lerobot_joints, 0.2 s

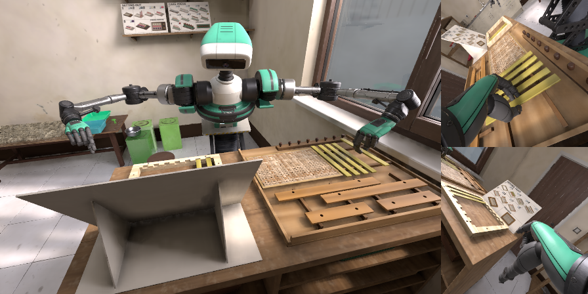R joints 114 115 -91 86 151 -71 -77, 413 -556 112, 38 30 -88, 69 54 48, 72, tips 15 -12 123, 15 105 124, 6 44 74, -10 40 66, -21 39 60. L joints 83 82 -56 70 121 -100 -92, 472 508 51, 0 0 -100, -10 99 0, 15, tips 15 -32 124, 24 -62 125, 6 -62 125, -10 -41 58, -21 -39 53. Torso joints 106. Base. Camera 1113 -103 476, -87 5 -49, 8 100 -4
{"right_j1.pos": 113.6, "right_j2.pos": 115.4, "right_j3.pos": -90.8, "right_j4.pos": 86.4, "right_j5.pos": 150.7, "right_j6.pos": -70.6, "right_j7.pos": -77.1, "right_grip.pos": 75, "right_thumb_x.pos": 15.2, "right_thumb_y.pos": -12.3, "right_thumb_z.pos": 123.0, "right_index_x.pos": 15.0, "right_index_y.pos": 105.5, "right_index_z.pos": 123.6, "right_middle_x.pos": 6.2, "right_middle_y.pos": 43.6, "right_middle_z.pos": 74.4, "right_ring_x.pos": -10.0, "right_ring_y.pos": 40.2, "right_ring_z.pos": 66.2, "right_little_x.pos": -21.2, "right_little_y.pos": 39.1, "right_little_z.pos": 59.6, "left_j1.pos": 83.2, "left_j2.pos": 82.3, "left_j3.pos": -56.1, "left_j4.pos": 69.9, "left_j5.pos": 121.3, "left_j6.pos": -99.9, "left_j7.pos": -92.3, "left_grip.pos": 16, "left_thumb_x.pos": 14.9, "left_thumb_y.pos": -32.0, "left_thumb_z.pos": 124.1, "left_index_x.pos": 23.6, "left_index_y.pos": -61.9, "left_index_z.pos": 125.4, "left_middle_x.pos": 6.1, "left_middle_y.pos": -61.9, "left_middle_z.pos": 125.1, "left_ring_x.pos": -9.7, "left_ring_y.pos": -40.5, "left_ring_z.pos": 58.2, "left_little_x.pos": -21.0, "left_little_y.pos": -39.1, "left_little_z.pos": 53.0, "t1.pos": 106.1, "forward.pos": 0.0, "left.pos": 0.0, "turn_left.pos": 0.0}

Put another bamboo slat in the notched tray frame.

{"right_j1.pos": 113.6, "right_j2.pos": 115.4, "right_j3.pos": -90.8, "right_j4.pos": 86.4, "right_j5.pos": 150.7, "right_j6.pos": -70.6, "right_j7.pos": -77.1, "right_grip.pos": 75, "right_thumb_x.pos": 14.9, "right_thumb_y.pos": -11.9, "right_thumb_z.pos": 123.1, "right_index_x.pos": 14.8, "right_index_y.pos": 105.7, "right_index_z.pos": 124.1, "right_middle_x.pos": 6.2, "right_middle_y.pos": 43.6, "right_middle_z.pos": 74.3, "right_ring_x.pos": -10.1, "right_ring_y.pos": 40.3, "right_ring_z.pos": 66.0, "right_little_x.pos": -20.6, "right_little_y.pos": 39.3, "right_little_z.pos": 60.1, "left_j1.pos": 83.5, "left_j2.pos": 84.0, "left_j3.pos": -54.7, "left_j4.pos": 79.5, "left_j5.pos": 121.8, "left_j6.pos": -97.2, "left_j7.pos": -84.4, "left_grip.pos": 1, "left_thumb_x.pos": 15.9, "left_thumb_y.pos": -43.9, "left_thumb_z.pos": 120.1, "left_index_x.pos": 22.6, "left_index_y.pos": -55.9, "left_index_z.pos": 123.4, "left_middle_x.pos": 6.1, "left_middle_y.pos": -55.9, "left_middle_z.pos": 123.1, "left_ring_x.pos": -9.8, "left_ring_y.pos": -40.9, "left_ring_z.pos": 57.7, "left_little_x.pos": -21.0, "left_little_y.pos": -40.1, "left_little_z.pos": 51.6, "t1.pos": 106.1, "forward.pos": 0.1, "left.pos": 0.0, "turn_left.pos": 0.0}
